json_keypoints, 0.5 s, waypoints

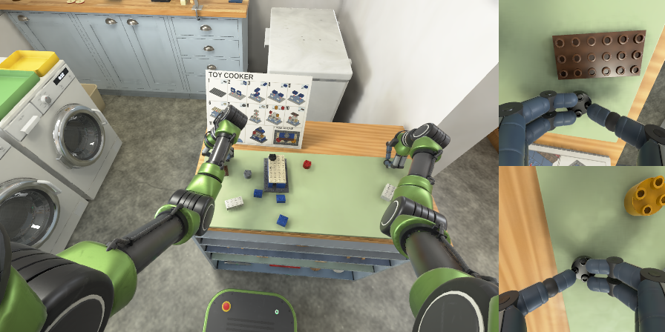R 695 -514 29, -1 0 -100, -100 -2 1, 11, tips 0 -15 130, 12 13 131, -12 13 131. L 648 179 27, 0 0 -100, -12 99 0, 11, tips 0 14 129, 12 -13 131, -12 -13 131. Base. Camera 107 5 792, 56 5 -83, 9 -100 0
{"right": {"points": [696.3, -514.1, 149.5, 710.7, -513.7, 29.4, 679.9, -514.2, 29.6], "thumb": [0.0, -15.1, 129.6], "index": [11.5, 12.8, 130.9], "middle": [-11.5, 12.7, 130.9]}, "left": {"points": [648.0, 179.6, 147.2, 646.0, 194.3, 27.2, 649.7, 163.9, 27.3], "thumb": [0.0, 14.4, 129.2], "index": [11.5, -13.4, 131.1], "middle": [-11.5, -13.2, 131.0]}, "base": [0.0, 0.0, 0.000]}

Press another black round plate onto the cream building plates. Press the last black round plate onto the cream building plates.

{"right": {"points": [694.2, -512.6, 153.9, 704.3, -512.2, 33.9, 684.3, -512.5, 33.9], "thumb": [0.0, -11.5, 127.7], "index": [11.5, 9.0, 129.2], "middle": [-11.5, 8.9, 129.2]}, "left": {"points": [647.5, 176.6, 152.8, 646.1, 187.0, 32.8, 648.5, 167.1, 32.7], "thumb": [0.0, 11.8, 127.8], "index": [11.5, -11.5, 129.8], "middle": [-11.5, -11.2, 129.7]}, "base": [0.0, 0.4, 0.000]}
